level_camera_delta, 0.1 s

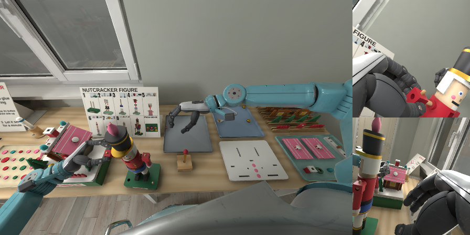R 7 362 274, -47 82 -34, -87 -34 37, 32, tips 15 23 124, 24 70 125, 6 71 125. L -238 391 182, 100 5 -6, -7 27 -96, 17, tips 15 -30 124, 24 -62 125, 7 -62 126. Base. Head -16 48. Camera 624, 0 74 67, 100 0 0

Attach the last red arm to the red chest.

R500500500500500500499t500500500i500499500m500500500 L502500501500500500485t501486496i499507498m499508497
